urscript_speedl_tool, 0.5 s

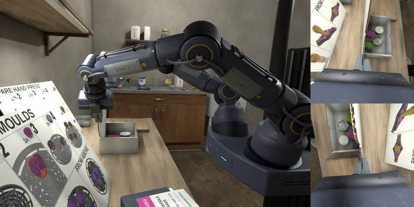R -245 173 1020, 4 96 -26, -99 0 -15, 2. L -203 189 730, -9 81 58, 99 0 15, 3. Base. Camera 346, 1 17 99, 100 -3 0

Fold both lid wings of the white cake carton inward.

speedl(in_tool([0.002, -0.004, 0.000, -0.02, 0.00, 0.12]), a=5) # right
rq_move(244) # right
speedl(in_tool([0.001, 0.007, -0.001, 0.06, -0.01, -0.08]), a=5) # left
rq_move(244) # left
set_base([0.000, 0.000, 0.000])
